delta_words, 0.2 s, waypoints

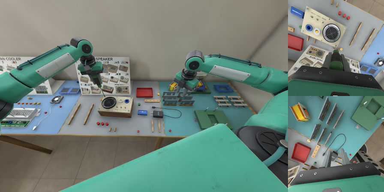R 222 427 396, 0 100 -1, 64 0 -77, 30. L -288 393 460, 0 100 -2, -98 0 -18, 29. Base. Head -20 49. Camera 615, 0 75 66, 100 0 0

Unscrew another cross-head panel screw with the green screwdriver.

R right 0 L right 2 down 3 ccw 26 close 29 B500500500 E500500
